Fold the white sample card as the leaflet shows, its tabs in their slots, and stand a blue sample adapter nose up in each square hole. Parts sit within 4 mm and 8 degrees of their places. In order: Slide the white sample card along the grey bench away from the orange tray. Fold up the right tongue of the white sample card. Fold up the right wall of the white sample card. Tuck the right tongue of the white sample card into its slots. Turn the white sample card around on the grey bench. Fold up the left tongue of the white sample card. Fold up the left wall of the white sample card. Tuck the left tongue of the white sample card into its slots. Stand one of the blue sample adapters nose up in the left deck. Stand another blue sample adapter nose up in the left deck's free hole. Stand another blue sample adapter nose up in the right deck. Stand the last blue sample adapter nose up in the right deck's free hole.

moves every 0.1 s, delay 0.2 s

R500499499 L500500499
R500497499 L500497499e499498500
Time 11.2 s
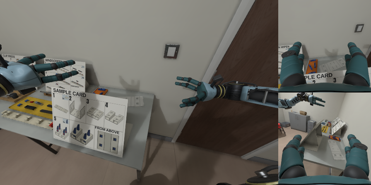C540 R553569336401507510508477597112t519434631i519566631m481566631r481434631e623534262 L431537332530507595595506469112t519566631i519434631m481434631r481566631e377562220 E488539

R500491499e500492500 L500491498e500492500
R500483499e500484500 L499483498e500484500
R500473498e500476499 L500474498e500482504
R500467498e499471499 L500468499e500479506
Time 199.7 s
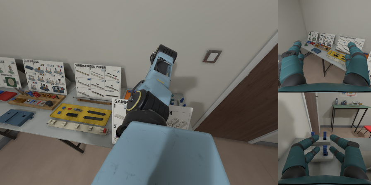C544 R565632369593534487487496401025t519479631i519521631m481521631r481479631e537542351 L399534214452507587588506548112t519566631i519434631m481434631r481566631e466562109 E420544

R471520525461472531500e511498494
R468521525462467531500
R465519525464464531500
R463518525467461530500
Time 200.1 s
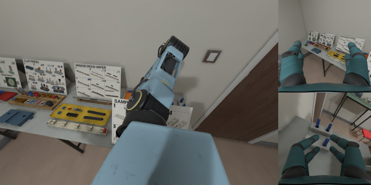C545 R557636376580559489517459410025t519479631i519521631m481521631r481479631e541540349 L399534214452507587588506547112t519566631i519434631m481434631r481566631e466562109 E420544

R461517525470458530500
R458516526473456530500
R456515526476454529500e507507498
R455514527479452528500e507511499
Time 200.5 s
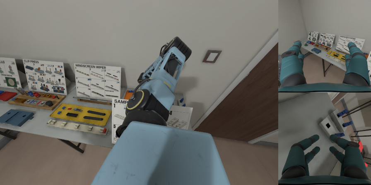C544 R544643385559581493569446452025t519479631i519521631m481521631r481479631e542541348 L399534214452507587588506547112t519566631i519434631m481434631r481566631e466562109 E420544

R453512526482450528500e506513500
R452511526485449527500e504515501
R451509526489447527500
R450507527493446526500
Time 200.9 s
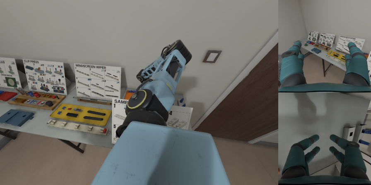C544 R528648393534594498594466507025t519479631i519521631m481521631r481479631e544545348 L399535214452507588588506547112t519566631i519434631m481434631r481566631e466562109 E420544

R449505527497446525500
R449504526500446524500
R448501526504446524500e499520503
R449499526507445523500e499522502
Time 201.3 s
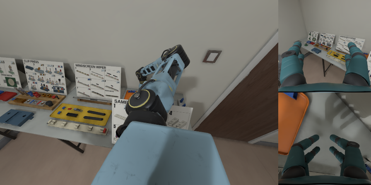C544 R514650401510599502583490554025t519479631i519521631m481521631r481479631e543550350 L399534214452507587588506547112t519566631i519434631m481434631r481566631e466562109 E420544

R448496526511445523500e499523503
R449494526515446522500e495524502
R458493522515456519500
R472494514511471513500
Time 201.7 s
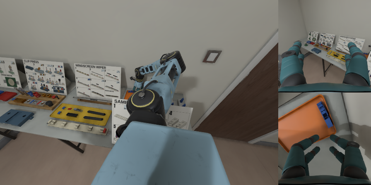C545 R497650409483598507540501592025t519479631i519521631m481521631r481479631e542557351 L399534214452507587588506547112t519566631i519434631m481434631r481566631e466562109 E420544

hold
hold
hold
hold
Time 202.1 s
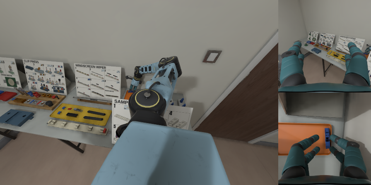C545 R488649414467594509509493599025t519479631i519521631m481521631r481479631e541561351 L399534214452507587588506547112t519566631i519434631m481434631r481566631e466562109 E420544

hold
R493508503500499500500
R485515507
R482519508500498500500
